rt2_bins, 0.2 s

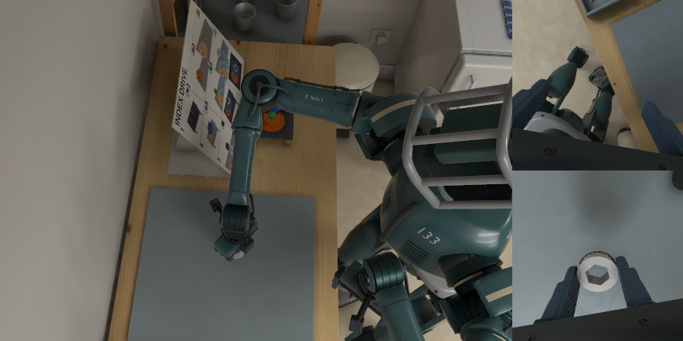R 455 -151 63, 0 0 -100, -86 -51 0, 43. L 273 117 289, 0 0 -100, 50 -87 0, 110. Base. Camera 606 315 1460, -18 -42 -89, -94 34 3

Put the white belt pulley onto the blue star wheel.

0 110 111 144 128 127 111 179 128 128 128 128 128 128 0 128 128 128
